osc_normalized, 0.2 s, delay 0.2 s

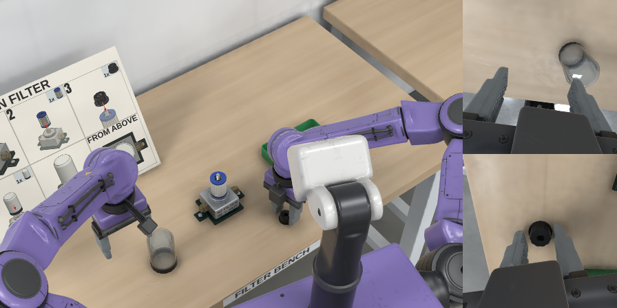R 457 -148 26, 0 0 -100, 91 42 0, 36. L 450 208 143, 0 0 -100, 18 -98 0, 78. Base. Camera -368 321 1300, 61 -25 -75, -40 -92 -2

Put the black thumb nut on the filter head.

[0.000, 0.000, 0.000, 0.000, 0.000, 0.000, 0.24, 0.000, 0.000, 0.000, 0.000, 0.000, 0.000, -0.66, 0.000, 0.000, 0.000]
